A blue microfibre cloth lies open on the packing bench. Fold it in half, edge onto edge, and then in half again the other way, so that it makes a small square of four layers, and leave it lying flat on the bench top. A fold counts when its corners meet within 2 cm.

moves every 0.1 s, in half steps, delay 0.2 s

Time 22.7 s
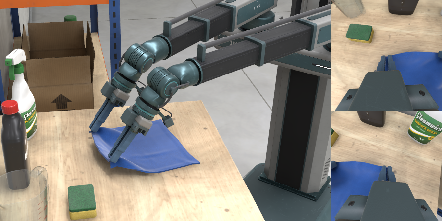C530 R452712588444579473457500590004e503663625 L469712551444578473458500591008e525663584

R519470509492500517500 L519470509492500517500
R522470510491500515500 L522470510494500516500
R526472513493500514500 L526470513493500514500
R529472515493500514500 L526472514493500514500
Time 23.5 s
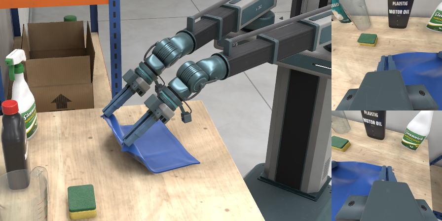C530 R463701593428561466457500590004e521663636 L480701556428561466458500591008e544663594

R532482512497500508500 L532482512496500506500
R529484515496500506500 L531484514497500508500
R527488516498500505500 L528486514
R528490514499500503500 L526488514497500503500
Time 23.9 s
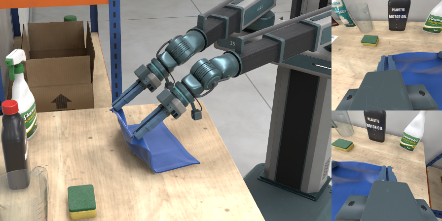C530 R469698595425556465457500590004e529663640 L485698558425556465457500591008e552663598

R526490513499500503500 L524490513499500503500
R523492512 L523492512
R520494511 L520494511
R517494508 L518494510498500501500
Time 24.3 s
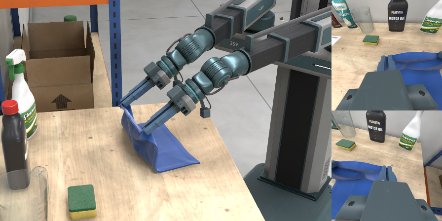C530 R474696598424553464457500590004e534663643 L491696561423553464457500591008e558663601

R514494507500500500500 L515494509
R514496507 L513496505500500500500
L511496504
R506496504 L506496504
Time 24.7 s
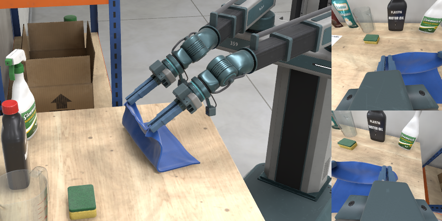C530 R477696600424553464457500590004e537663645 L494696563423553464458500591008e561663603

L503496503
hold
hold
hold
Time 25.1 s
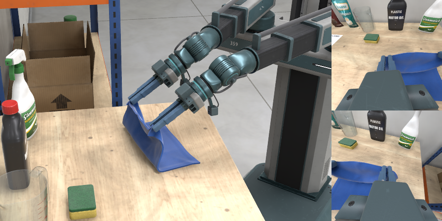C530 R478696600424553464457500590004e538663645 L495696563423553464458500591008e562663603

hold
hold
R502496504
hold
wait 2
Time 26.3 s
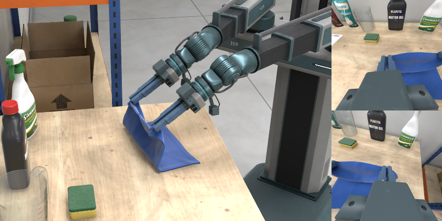C530 R480696601424553464457500590004e539663646 L497696563423553464458500591008e563663604

R523496512 L522496510
R522496510 L522496510
R522496510 L523496512
R520496511 L523498512
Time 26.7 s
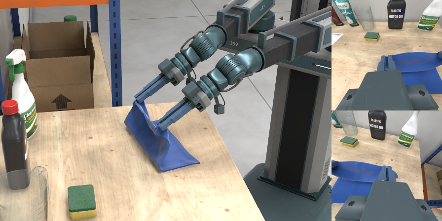C530 R484696603423553464457500590004e544663648 L501696565423553464457500591008e567663606

R518496510 L518498510
R514496507 L514496507
R511496504 L511496506
R506496504500500500500
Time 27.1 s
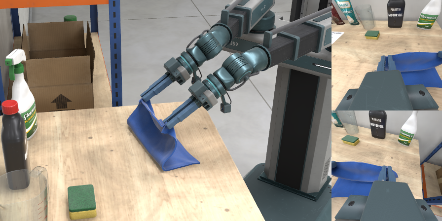C530 R488696604423553464457500590004e547663650 L505696567423553464458500591008e571663608

R503496503 L503498503
hold
L501496502
L501496502
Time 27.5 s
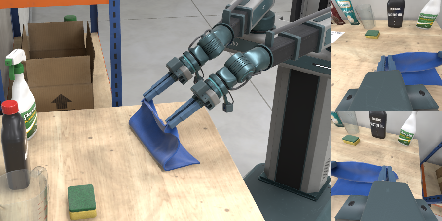C530 R489696605423553464457500590004e547663650 L506696568423553464457500591008e572663608

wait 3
L503496503
hold
hold
L501496502
hold
R501500502 L501500502
R501512502e500516500 L501512502e500516500
R501530502e500532500 L501528502e500532500
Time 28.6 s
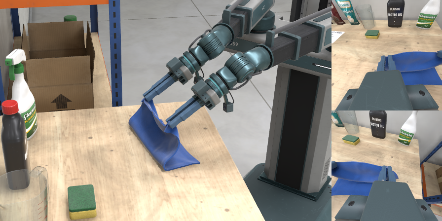C530 R489696605423553464457500590004e547663650 L506696568423553464457500591008e572663608

R503544501e499542498 L501544502e499542498
R503550501e497544499 L501550502e497544497
R501550502e497544497 L501550502e497544497
R501544502e497544499 L503544501e499544498
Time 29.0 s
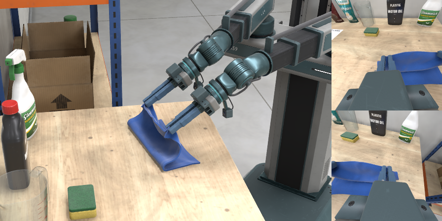C530 R489704605424554464457500590004e547671650 L506704568424554464458500591008e572671608

R501532502e503542501 L503532501e504542500
R503514501
L501500502
hold
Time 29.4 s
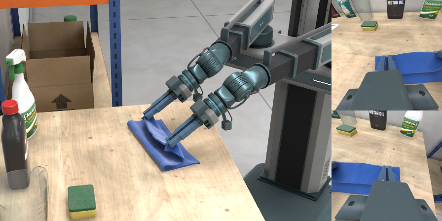C530 R489712605423553464457500590004e547679650 L506713568423553464458500591008e572679609

hold
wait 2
R501494502 L501494502
R501482502e500486500 L501482502e500486500
R501464502e500468500 L503464501e500468500
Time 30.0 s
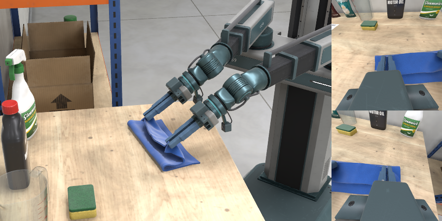C530 R489712605424553464457500590004e547679650 L506712568423553464458500591008e572679609

R501450502e500458500 L503448501e502458499
R501444502e503456501 L501444502e503456501
R501446502e503456501 L501446502500500500500e500456500
R503456501e500458500 L501454502e499458498
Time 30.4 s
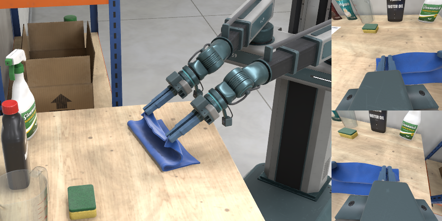C530 R489705605423553464457500590004e547670651 L506705568423553464458500591008e572670609

R503470501 L500470500
L500488500
hold
hold
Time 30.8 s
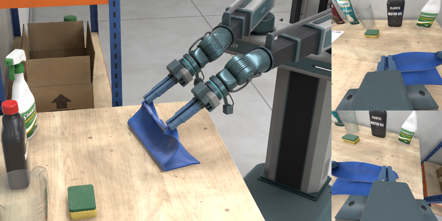C530 R489697605423553464457500590004e547664650 L506697568423553464458500591008e572664608

hold
hold
hold
R498496501 L500498500
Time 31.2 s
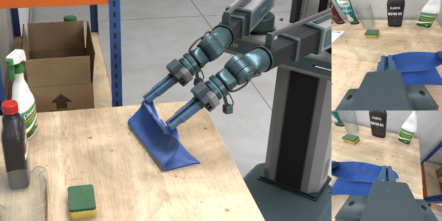C530 R489697605423553464457500590004e547664650 L506697568423553464458500591008e572664608

R495496498 L496498500
R489498496 L490496498
R484498494 L485496496
R481496493 L481498493
R478496490 L478498490
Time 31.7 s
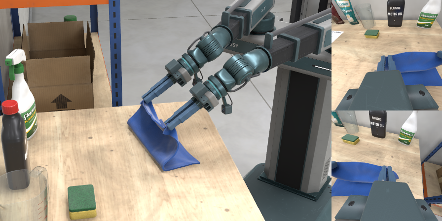C530 R487697604424553464457500590004e545664649 L504697567423553464458500591008e570664607

R478496490 L478496490
R479496492 L478496490
R481496493 L481496493
R485496491 L484496494
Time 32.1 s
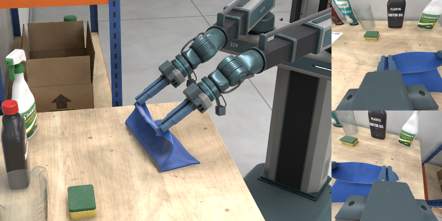C530 R482697601423553464457500590004e541664647 L499697565423553464458500591008e565664605

R489496496 L489496496
R493496499 L494496496
hold
hold
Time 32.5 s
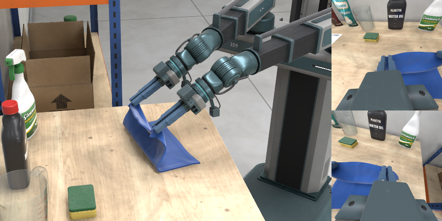C530 R479697600423553464457500590004e538664645 L496697563423553464458500591008e562664603

hold
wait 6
R501502502e500506500 L501502502e500506500
R501516502e500520500 L501514502e500520500
R501532502e499534498 L501532502e500534500
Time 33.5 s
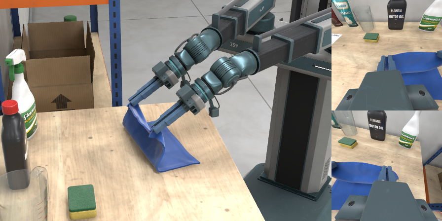C530 R479698600423553464457500590004e538664645 L496698563423553464458500591008e562664603

R503544501e499542498 L501544502e497542499
R503550501e497544497 L501550502e497544497
R501550502e497544497 L503550501e497544497
R501544502e497542499 L503544501e499542498
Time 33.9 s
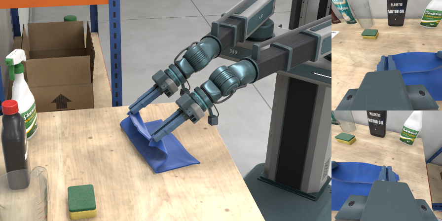C530 R479707600424554464457500590004e538673645 L496707563424554464458500591008e562673603

R501532502e503542501 L503532501e503542501
R503514501 L501514502
hold
hold
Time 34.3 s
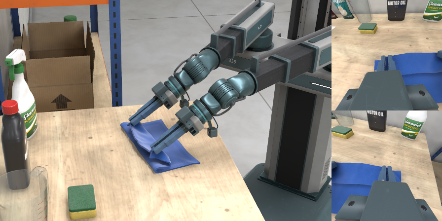C530 R479715600423553464457500590004e538681645 L496715563423553464458500591008e562681603

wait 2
L503496501
R503496503 L505496502
R506496504 L506496504
R509498505 L510498507
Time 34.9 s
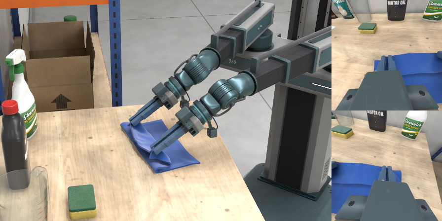C530 R479714600424553464457500590004e538681645 L496714563423553464458500591008e562681603

R511498506 L512498508
R514498507 L515496509
R517496508 L515496509
R519496509 L517496508
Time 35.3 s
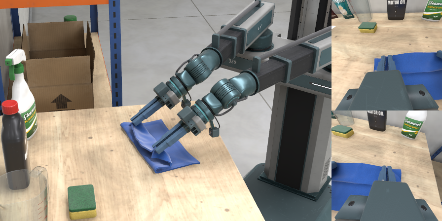C530 R481714601424553464457500590004e540681646 L498714564423553464458500591008e565681605

R520498511 L519498507
R520498511 L519498509
R520498511 L518496511
R519496509 L518496511
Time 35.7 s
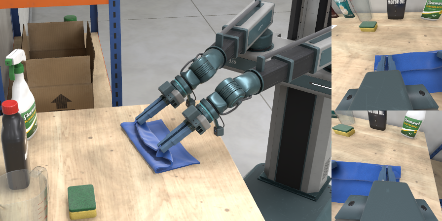C530 R485714603424553464457500590004e544681648 L502714566423553464458500591008e568681606

R518496510 L518498510
R518498510 L517498508
R517498508 L517498508
R514498507 L515498509
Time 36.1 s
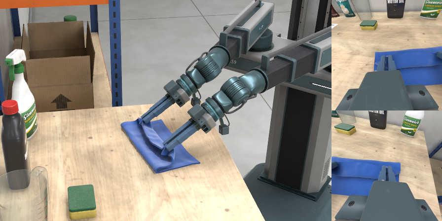C530 R488714604424553464457500590004e547681650 L505714568423553464458500591008e572681608

R511498506 L513496505
R510498507 L511496504
L508498503
R503496503
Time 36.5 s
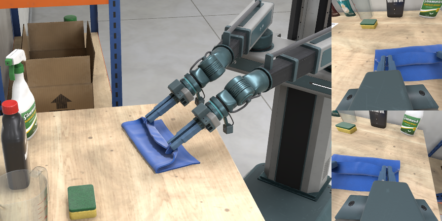C530 R491714606424553464457500590004e549681652 L508714569423553464458500591008e574681610

L503498503
hold
L501496502
hold
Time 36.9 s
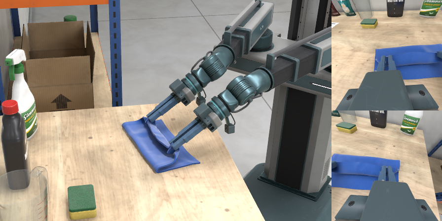C530 R492714606424553464457500590004e550681652 L509714569423553464458500591008e575681610

R503498501
R503498503 L503498503
R505498502 L506498504
R506496504 L509496505
R506496504 L511496504
R506498504 L509498505
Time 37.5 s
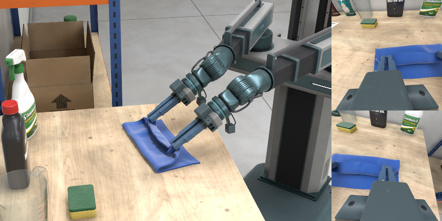C530 R492714606424553464457500590004e550681652 L509714570423553464458500591008e575681610

R505498502 L507498506
R503498503
hold
hold
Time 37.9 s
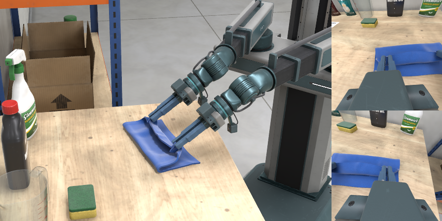C530 R493714607424553464457500590004e551681653 L511714571423553464458500591008e577681611

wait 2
R501496502498500501515 L501498502500500500506
R501496502498500501510
hold
L503496501
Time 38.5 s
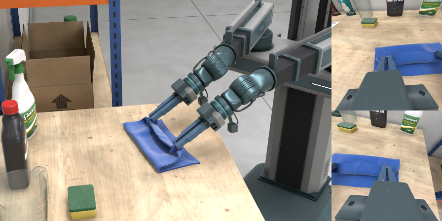C530 R493714607424553464457500590004e551681653 L511714571423553464458500591008e577681611

R503498501500500500492
R503498501500500500496
R500498500501500502511 L501496502498500501508
hold
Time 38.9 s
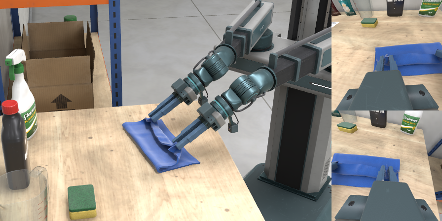C530 R493714607424553464457500590010e551681653 L511714570423553464458500591020e577681611

hold
hold
R502496504500500500508 L502498499500500500508
R501496506 L503498497
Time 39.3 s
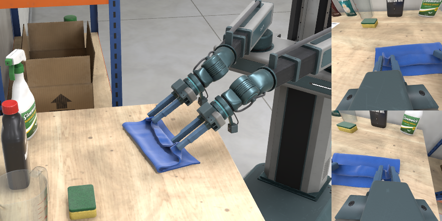C530 R493714607423553464457500590022e551681652 L511714571423552464458501591022e577681611

R499496507500500500507 L505496496500500500506
R498496510 L506496495
R498496510500500500505 L506496493500500500506
R498498510 L504496494
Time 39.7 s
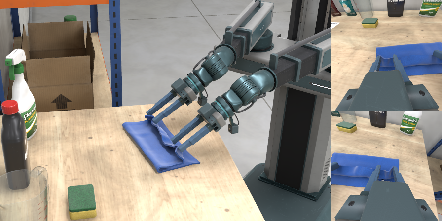C530 R493714608423553464457499590036e551681654 L512714569423553464458500591036e577681610

R495498509 L504498494
R496496511 L506498493
R498496510 L506496495
R502496508 L505496498
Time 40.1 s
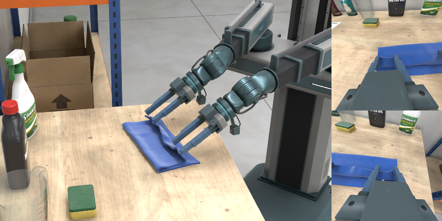C530 R492714610423553464457500590041e550681655 L513714568423553464458500591042e578681609

R507498506 L507496501
R511498506 L509496505
R514496507 L512496508
R517496508 L517498508
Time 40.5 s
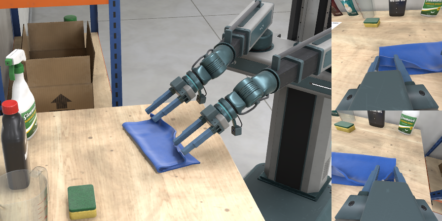C530 R493714611423553464457499590041e551681657 L514714568423553464458500591042e579681609

R519498509 L519498509
R520498511 L520496511
R521496512 L521496512
R525496515 L524498513
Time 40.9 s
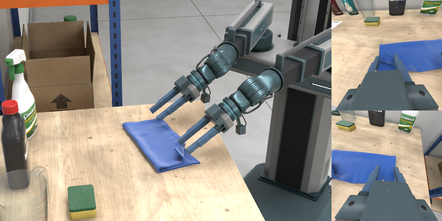C530 R497714612423553464457500590041e554681658 L518714569423553464458500591042e583681611

R526496514 L524498513
R526496513 L523496512
R525498511 L523496512
R526498513 L523498512
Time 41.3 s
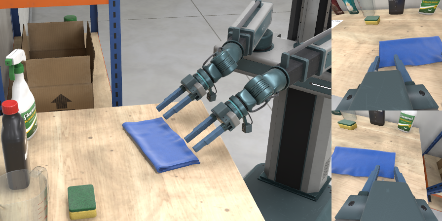C530 R502714615423553464457499590041e559681661 L522714572423553464458500591042e587681613

R523498512 L522498510
R520498511 L519496509
R518498510 L518498510
R515496509 L515498509
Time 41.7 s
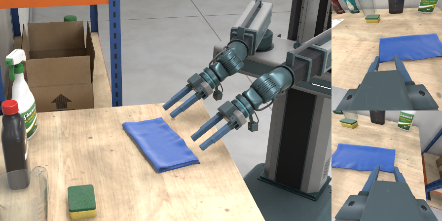C530 R507714618423553464457499590041e563681664 L528714574423553464458500591042e591681615

R510496507 L511496506
R506498504
R505498502 L503498503
hold
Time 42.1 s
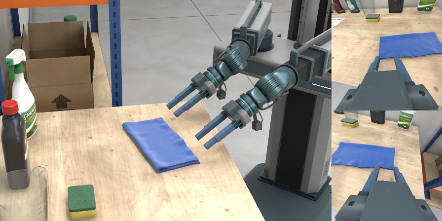C530 R509714619423553464457499590041e565681665 L529714575423553464458500591042e594681617

hold
hold
R501494502 L500492500
R501482502e498486501 L500482500e499486498
R501468502e500470500 L501468502e500470500
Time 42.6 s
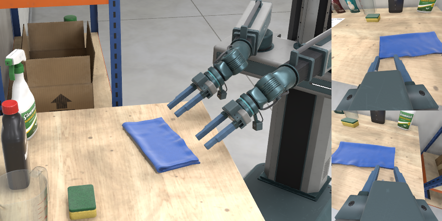C530 R509714618423553464457499590041e565681665 L529714574423553464458500591042e594681617

R501454502e501462502 L502452504e503462501
R501442502e503456503 L501442502e505456502
R501440502e503456503 L503442501e504456500
R501446502e501456502 L503446501e503456501
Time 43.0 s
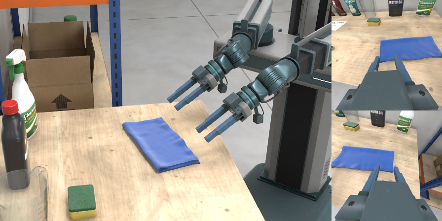C530 R509705619423552464457499590041e565673665 L529705575423552463458500591042e594673617

R501450502500500496500e501458502 L501448502e500458500
R501450502e501458502 L501448502e500458500
R501448502e500458500 L501450502e500458500
R501452502e500458500 L501452502e499458498
